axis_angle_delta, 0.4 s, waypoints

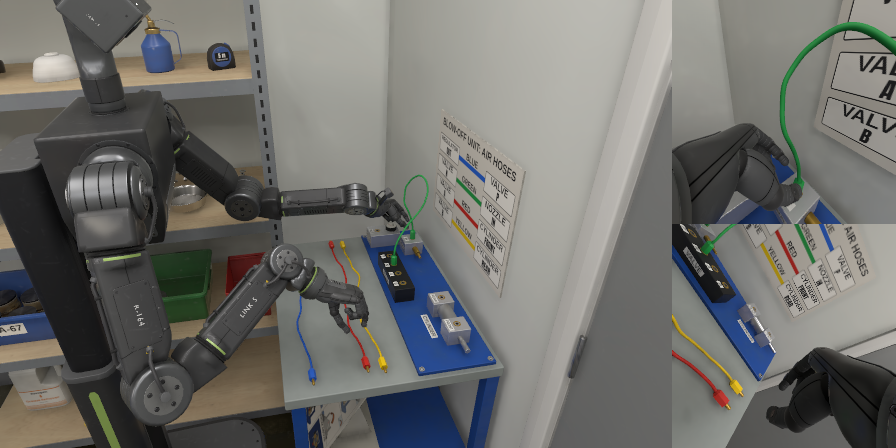R 451 -222 131, 20 -30 -93, 98 1 21, 13, tips 12 21 105, 13 57 105, 5 37 62, -8 34 55, -18 33 50. L 713 183 106, 65 -28 -71, -40 -92 -1, 15, tips 12 -20 104, 13 -58 105, 5 -37 61, -8 -33 55, -18 -33 48. Base. Camera 276 -891 767, 18 85 -50, 97 -22 -3

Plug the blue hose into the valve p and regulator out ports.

right position: -3.5 0.2 -3.0; rotation: -0.84 0.52 -0.16 12.1; gripper: 1.3; thumb: 0.0 0.0 0.0; index: 0.0 0.0 0.0; middle: 0.0 0.0 0.0; little: 0.0 0.0 0.0
left position: -15.2 2.2 1.3; rotation: 0.79 0.31 -0.53 26.0; gripper: 1.3; thumb: 0.0 -0.2 0.0; index: 0.0 0.1 0.0; middle: 0.0 0.0 0.2; ring: 0.0 0.0 0.1; little: 0.0 0.0 0.1
base: 0.0 0.0 0.0
